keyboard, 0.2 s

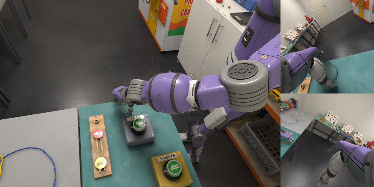R 114 308 786, 0 100 0, -100 0 1, 96, tips 15 -12 123, 21 106 124, 4 106 125, -13 107 122. L -27 622 462, 0 100 0, 61 0 -79, 72, tips 15 -3 125, 24 -89 126, 6 -91 125, -10 -40 66. Camera 649, 5 76 65, 100 -7 0

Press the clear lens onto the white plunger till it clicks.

L> f6 s1 x3 thumb 0 1 0 middle 0 1 0
